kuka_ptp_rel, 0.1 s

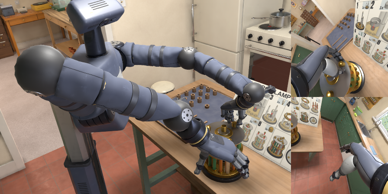R joints 7 135 -21 133 88 -22 48, 413 -372 339, 0 0 -100, 100 0 0, 96, tips 15 -12 123, 21 106 124, 4 106 125, -13 107 122, -28 104 102. L joints 87 -9 -102 44 -91 116 -13, 558 18 206, 0 0 -100, 41 -91 0, 29, tips 15 -25 124, 24 -68 125, 7 -69 126, -10 -40 66, -22 -39 59. Torso joints 776. Base. Camera 287 -917 892, -8 87 -49, 99 3 -11

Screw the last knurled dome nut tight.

R: PTP_REL {A1 0.80, A2 0.23, A3 0.25, A4 -0.24, A5 2.63, A6 -0.58, A7 -2.24}
L: PTP_REL {A1 0.77, A2 -0.81, A3 -1.33, A4 -2.55, A5 3.43, A6 0.34, A7 2.12}
L: GRIP(28.7)
SET_torso({t1 -5.4})
